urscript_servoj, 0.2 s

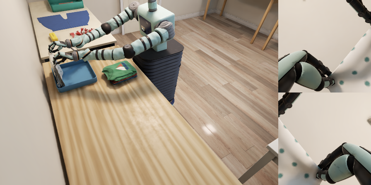R joints 75 15 -35 43 -40 -29 94, 826 -77 205, 85 2 -53, 52 11 84, 0, tips 10 29 105, 17 41 105, 3 43 105. L joints 83 24 -67 46 -20 -42 114, 823 80 207, 85 1 -53, -53 11 -84, 1, tips 14 -29 105, 18 -42 105, 2 -42 105. Torso joints 208. Base. Camera 789 1158 851, -34 -63 -69, -89 46 1
servoj([1.3069, 0.2680, -0.6049, 0.7491, -0.6906, -0.5121, 1.6386]) # right
rq_move(255) # right
set_thumb([0.010, 0.029, 0.105]) # right
set_index([0.017, 0.041, 0.105]) # right
set_middle([0.003, 0.043, 0.105]) # right
servoj([1.4568, 0.4238, -1.1683, 0.8070, -0.3489, -0.7322, 1.9890]) # left
rq_move(253) # left
set_thumb([0.014, -0.029, 0.105]) # left
set_index([0.018, -0.042, 0.105]) # left
set_middle([0.002, -0.042, 0.105]) # left
set_torso([0.208])
set_base([0.000, 0.000, 0.0000])

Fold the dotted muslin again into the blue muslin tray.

servoj([1.2556, 0.2862, -0.6042, 0.8432, -0.5983, -0.5543, 1.5584]) # right
set_thumb([0.015, 0.053, 0.095]) # right
set_index([0.016, 0.027, 0.099]) # right
set_middle([0.004, 0.036, 0.102]) # right
servoj([1.4226, 0.4502, -1.1570, 0.8902, -0.3037, -0.7765, 1.9510]) # left
rq_move(255) # left
set_thumb([0.015, -0.052, 0.095]) # left
set_index([0.016, -0.027, 0.098]) # left
set_middle([0.004, -0.034, 0.102]) # left
set_base([0.000, 0.000, 0.0002])
